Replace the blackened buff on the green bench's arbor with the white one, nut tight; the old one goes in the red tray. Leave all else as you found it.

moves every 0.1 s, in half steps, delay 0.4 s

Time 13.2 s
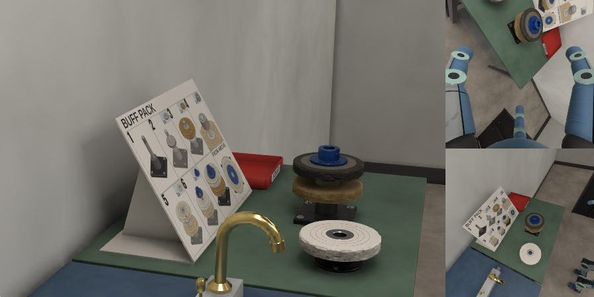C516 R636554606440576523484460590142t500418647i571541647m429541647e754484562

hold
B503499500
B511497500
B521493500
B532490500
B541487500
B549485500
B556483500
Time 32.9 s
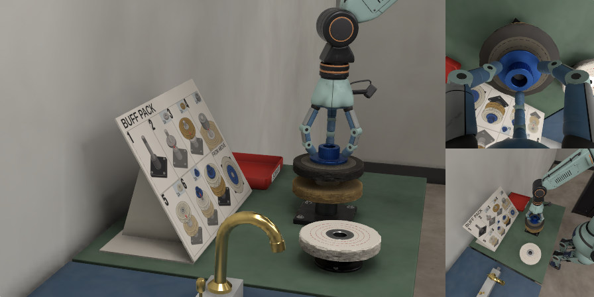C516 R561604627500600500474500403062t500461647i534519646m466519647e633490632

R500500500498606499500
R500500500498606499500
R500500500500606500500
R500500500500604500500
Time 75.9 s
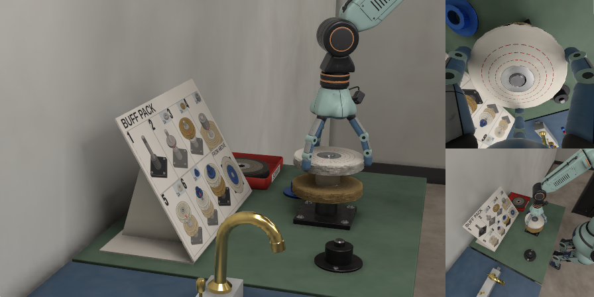C516 R561609627500600500526500404142t500418645i568538647m432538647e630491632

R500510500
R500510500
R502510501
R500498500
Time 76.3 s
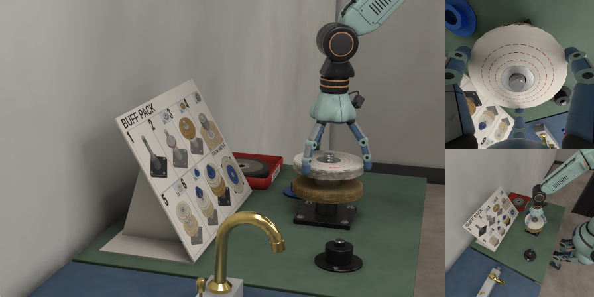C516 R561612627500600500526500404142t500418645i568538647m432538647e629491632

R500498500
hold
hold
hold
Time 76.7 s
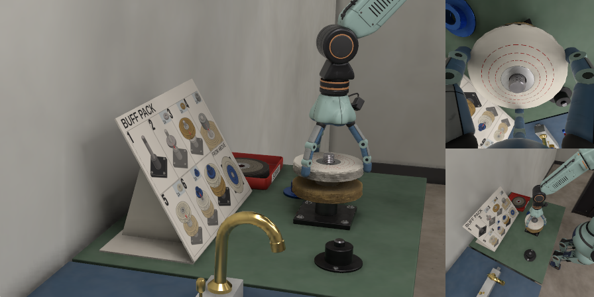C516 R561612627500600500526500404142t500418645i567538647m432538647e628492632

hold
Rt500507503i485494504m515494504
R502498499t500501500i499499500m501499500
R502486499t500498500i502501500m498501500
R500470500t500496499i503502499m497502499
R500456500t500492496i508505496m493505496
R499450504t500494497i507505496m493505496
R494458519t500497498m495504497
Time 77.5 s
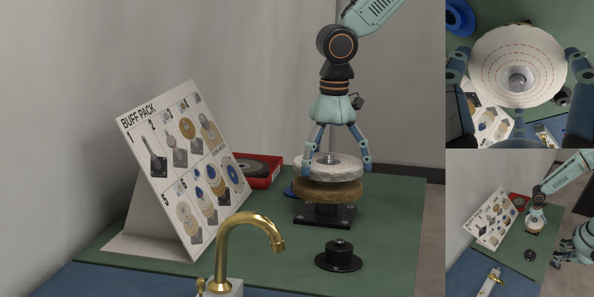C516 R561612627500600500526500404142t500417645i568538647m432538647e628492632

R492470533t500501500
R492484525
hold
hold
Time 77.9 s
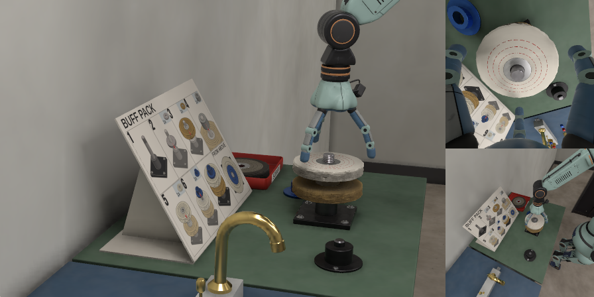C516 R561604627500600500526500404142t500410642i574542644m425542644e633489632

hold
R494500525500492500500t500514505i491495504m510494504
R486500552500486500500
R479500569500482500500
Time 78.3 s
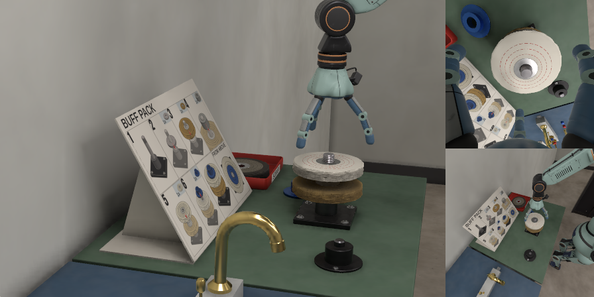C516 R560599632500600499526500404142t500411642i577544643m423544643e635489634

R479502577502478501500t500503501i490494501m511494501
R478500581502478501500i489494500m511494500
R478500581502478501500t500502500i490494500m510494500
R478512579502476501500t500508500i490494500m510495500
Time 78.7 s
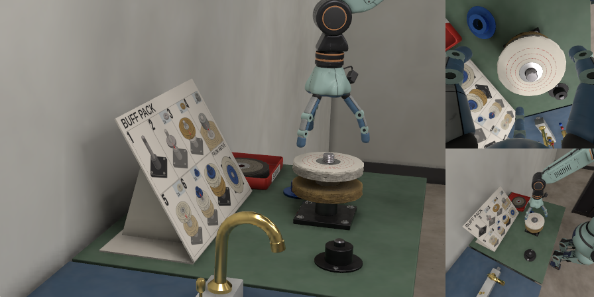C516 R559599637500600499531499405142t500421646i571541645m430540646e634489635

R480526573502474499500t500510500i489494500m510494500
R485550550502480499500t500509499i489494500m510494500
R492572527500488500500t500508499i489494500m510494500
R497580511499492502500t500508500i489494500m510494500
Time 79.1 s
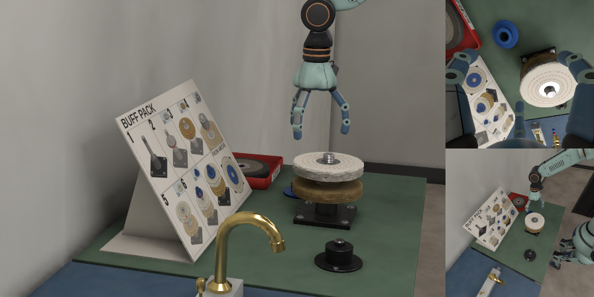C516 R554600654500600499547500412124t500425647i559534647m442533647e629492640

R499576504501494502500t500509500i489494500m510494500
R501564498502494501500t500510500i496498500m504498500
R499548498t500510500i496497500m504498500
R501528498500498500500t500510500i497498500m503498500
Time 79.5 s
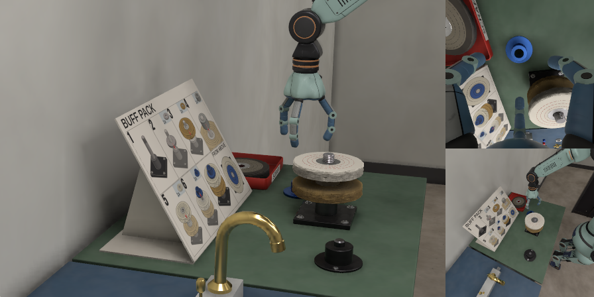C516 R551610666501600499560499420098t500436647i547527647m454527647e621498646

Rt500511500
Rt500505499i492495498m509495498
Rt500504500i499500500m501500500
R500504500t500506499i493496498m507496498
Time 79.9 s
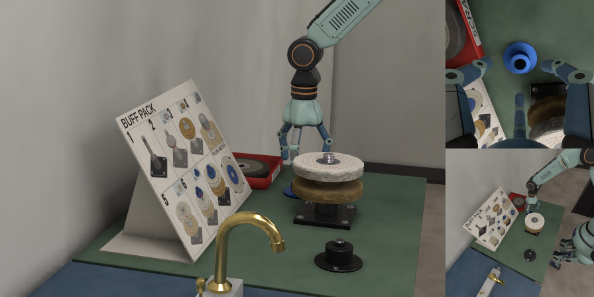C516 R551623666501600500563499422079t500446647i538522647m461522647e614503648

R500526500t500502501i503502501m497502501
R502548501
R502552501
R499542502
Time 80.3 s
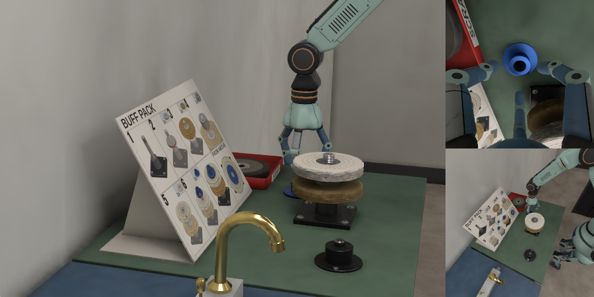C516 R551626666500600500563499422063t500457646i533519646m468519646e614504648

R500524500
hold
hold
hold
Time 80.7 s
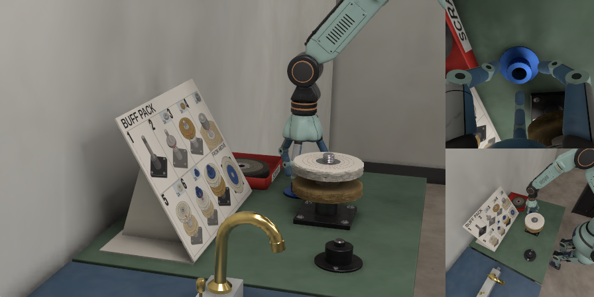C516 R551634666501600500563499422065t500459647i535520647m465520647e610507649

Rt500507500i495497500m505497500
Rt500513500i490494500m511494500
Rt500513500i490494500m511494500
Rt500512500i489494500m511494500
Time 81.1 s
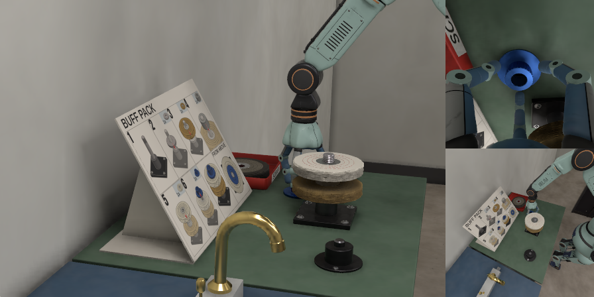C516 R551637666501600500563499422066t500459647i535520647m465520647e609509650

Rt500504500i495497500m505497500
Rt500503499i499500500m501499499
Rt500510496i489494496m511493495
Rt500518492i480489490m520488489
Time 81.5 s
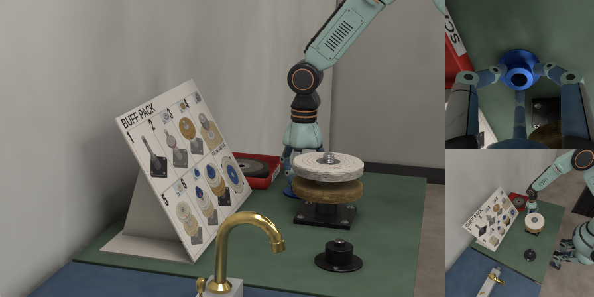C516 R551637666500600500563499422044t500471647i527515647m474515647e609509650

R500498500t500520491i477486488m523486488
R500482500
R500462500500498500500i478486488m524486488
R505444497500488500500t500519492i477486488
R509432492500480500500m524486487
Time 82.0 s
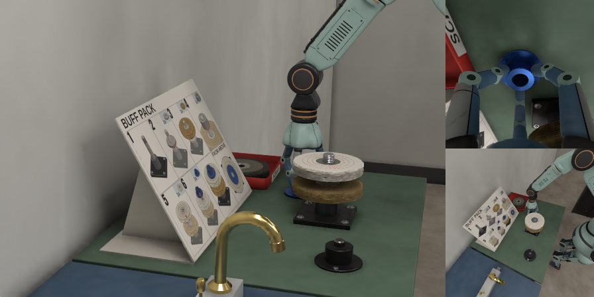C516 R551637666500600500563499422039t500473647i524514647m476514647e609509650

R516420482500472500500
R525414474500468500500
R528412469500466500500
R529416461501466498500
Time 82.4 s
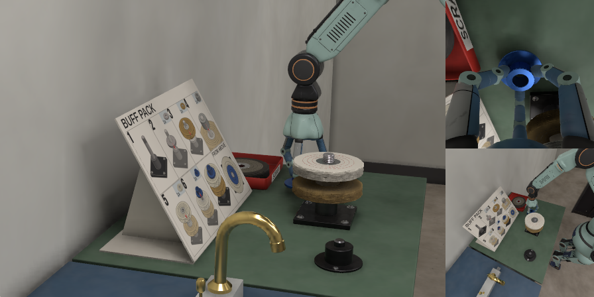C516 R551630666500600500566500425037t500474646i523514646m477514646e612505649

R525428445501466498500
R521444429500464500500
R515464417498466499500
R508482411499468498500
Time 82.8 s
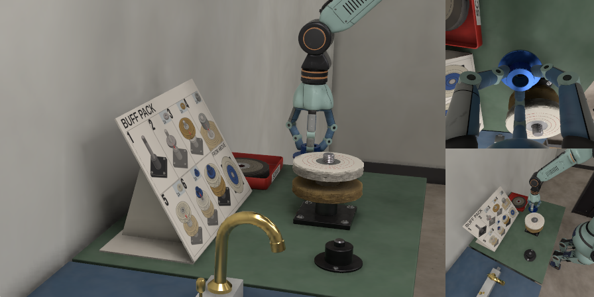C516 R556611661499600500581500442037t500474646i523514646m477514646e625495643

R504496418499470498500
R500502431498476499500
R498506445498480499500
R500506458500486500500i478485488m525487488
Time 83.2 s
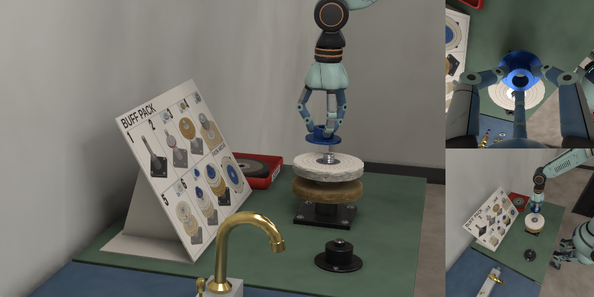C516 R560598646499600500594501465037t500474646i523514646m477514646e635489637

R499502477500492500500
R500500494
R500500500
hold
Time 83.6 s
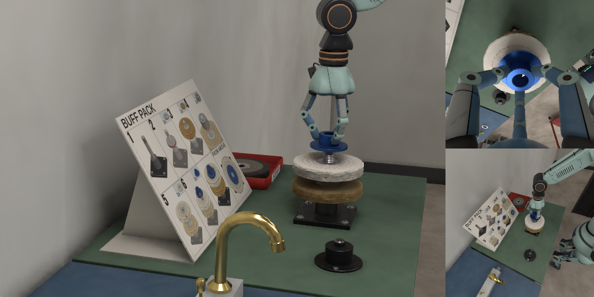C516 R561598632500600500598500482037t500474646i523514646m476514646e635488633

hold
R498502499
R498504501
R499506502
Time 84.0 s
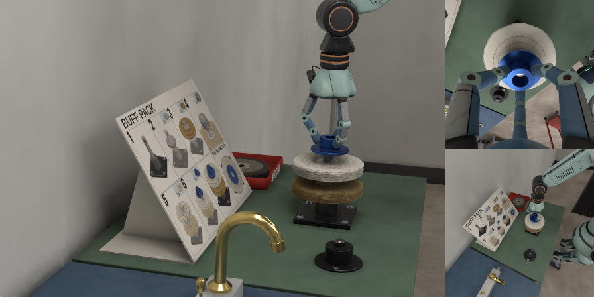C516 R561599627500600500599500488037t500474646i524514646m477514646e635489633

R500508500t500518492m523487488
R500510500
R500510500
R500510500
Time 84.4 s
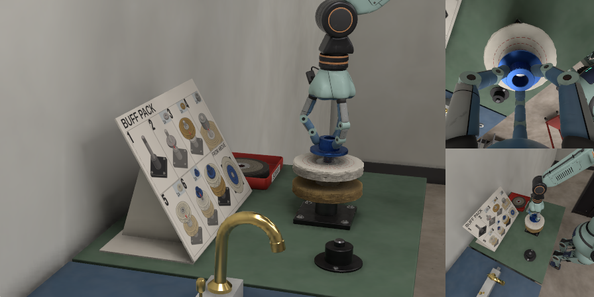C516 R560600627500600500599500488037t500474646i524514646m477514646e635489633

R500510500
R500510500
R500508500
R500500500t500519492i476486487m524486488
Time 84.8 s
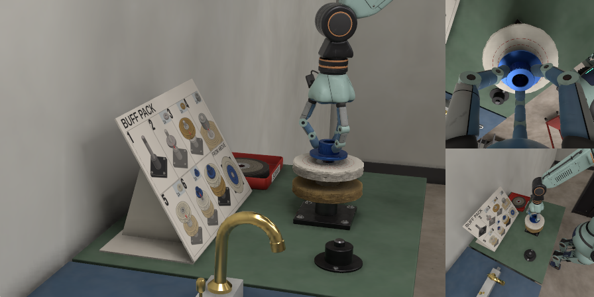C516 R560602627500600500599500488037t500474646i524514646m477514646e633489633

hold
hold
hold
hold
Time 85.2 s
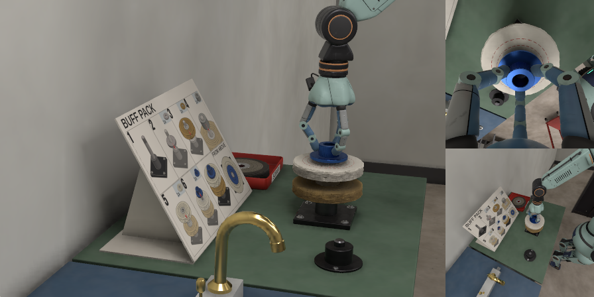C516 R560603627500600500599500487037t500474646i524514646m477514646e633490632

hold
R500500500500510500500
R500502500500522500500
R500502500499538502500
R500502500499556502500
R500502500500578500500
R500502500498596499500
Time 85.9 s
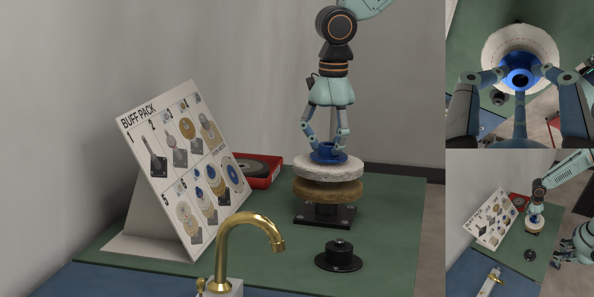C516 R560603627500600500599500485037t500474646i524514646m477514646e633490632

R500502500498602499500
R502502501500604500500
R502502501500606500500
R502502501500606500500
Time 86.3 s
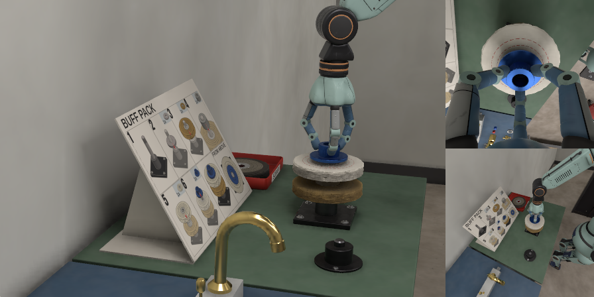C516 R560603627500600500584500446037t500474646i524514646m477514646e633490633

R500502500498604499500
R501502498498604501500
R502502499499606502500
R501502498500604500500
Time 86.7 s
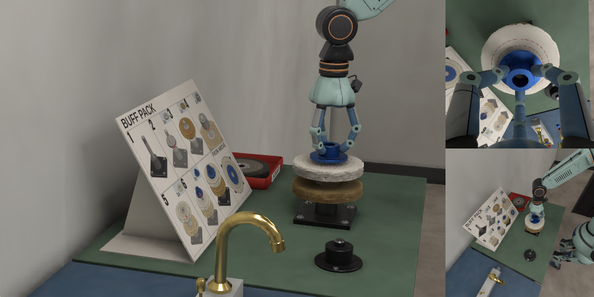C516 R561603628500600500531500405037t500474646i524514646m477514646e633489633

R501502498498606499500
R501502498498606499500
R501502498498604499500
R501500498499604502500
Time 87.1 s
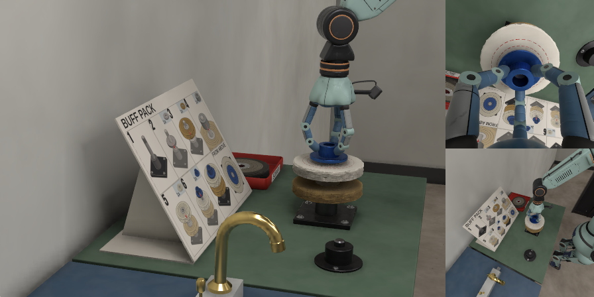C516 R561603628499600500446500416037t500474646i523514646m477514646e633489633

R501500498499604502500
R501502498498606499500
R499502498498606499500
R499500498499604502500
